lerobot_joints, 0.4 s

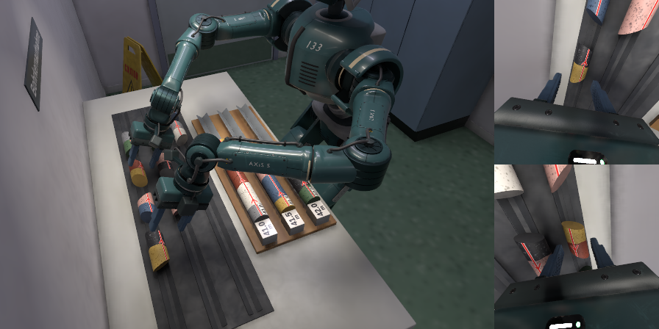R joints 96 -2 -109 57 -101 62 -25, 638 33 60, 48 1 -88, 88 0 48, 51. L joints 95 53 -93 85 77 -66 -55, 620 322 115, 49 -1 -87, -87 0 -49, 56. Torso joints 306. Base. Camera 626 800 732, -27 -66 -70, -92 39 -1
{"right_j1.pos": 96.1, "right_j2.pos": -1.7, "right_j3.pos": -109.4, "right_j4.pos": 57.3, "right_j5.pos": -100.6, "right_j6.pos": 62.5, "right_j7.pos": -24.8, "right_grip.pos": 47, "left_j1.pos": 94.5, "left_j2.pos": 52.8, "left_j3.pos": -93.2, "left_j4.pos": 84.5, "left_j5.pos": 76.7, "left_j6.pos": -65.8, "left_j7.pos": -54.7, "left_grip.pos": 51, "t1.pos": 306.1, "forward.pos": 0.0, "left.pos": 0.0, "turn_left.pos": 0.0}

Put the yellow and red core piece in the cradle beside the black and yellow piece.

{"right_j1.pos": 91.9, "right_j2.pos": -4.4, "right_j3.pos": -110.1, "right_j4.pos": 49.7, "right_j5.pos": -101.1, "right_j6.pos": 59.5, "right_j7.pos": -28.1, "right_grip.pos": 47, "left_j1.pos": 94.5, "left_j2.pos": 52.8, "left_j3.pos": -93.2, "left_j4.pos": 84.5, "left_j5.pos": 76.7, "left_j6.pos": -65.8, "left_j7.pos": -54.7, "left_grip.pos": 51, "t1.pos": 306.2, "forward.pos": 0.0, "left.pos": 0.3, "turn_left.pos": 0.0}
